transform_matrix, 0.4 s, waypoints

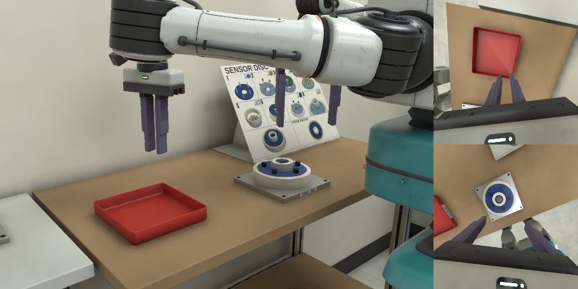R 334 22 1017, 0 0 -100, -53 -85 0, 110. L 500 319 973, 0 0 -100, 95 31 0, 22. Base. Camera -253 765 1236, 74 -61 -29, -63 -77 0
right matrix: 0.845 -0.534 0.004 0.334 -0.534 -0.845 -0.002 0.022 0.005 0.000 -1.000 1.017; gripper: 0.110
left matrix: -0.308 0.951 0.000 0.500 0.951 0.308 0.004 0.319 0.003 0.001 -1.000 0.973; gripper: 0.022
base: 0.000 0.000 0.000

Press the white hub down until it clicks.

right matrix: 0.846 -0.534 -0.001 0.330 -0.534 -0.846 -0.004 0.022 0.001 0.004 -1.000 1.022
